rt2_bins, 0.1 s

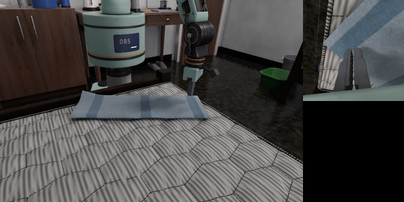R 629 38 578, 0 0 -100, 50 -87 0, 3. Camera 1078 -413 914, -74 46 -50, 52 86 2

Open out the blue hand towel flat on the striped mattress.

0 128 128 127 128 128 128 234
